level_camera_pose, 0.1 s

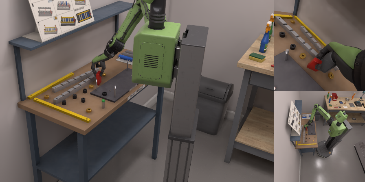R -179 902 1796, 0 100 1, -96 0 29, 10, tips 15 33 124, 25 57 126, 6 59 125, -10 41 58. Base. Camera 964, 2 49 87, 100 -5 0
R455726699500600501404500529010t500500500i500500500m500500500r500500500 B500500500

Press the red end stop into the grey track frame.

R455723699493600504405492530000t504529488i496484493m499487494r500501499
